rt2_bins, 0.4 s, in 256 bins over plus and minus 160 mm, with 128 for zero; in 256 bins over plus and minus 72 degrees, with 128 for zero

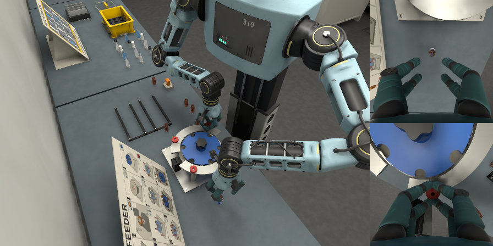R 194 -25 946, -1 0 -100, 29 -96 0, 0, tips 19 -4 130, 19 8 131, -19 6 131, -19 -1 129. L 391 209 964, 0 0 -100, -95 31 0, 40, tips 19 28 131, 19 -29 131, -19 -28 131, -19 28 131. Base. Camera 742 396 1753, -46 -47 -76, -70 71 -2

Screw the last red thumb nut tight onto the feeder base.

0 129 128 128 128 128 80 255 128 128 128 128 128 128 128 128 128 128 128 128 128 128 128 128 128 128 163 128 128 128 128 128 128 128 128 128 128 128 128 128 128 128
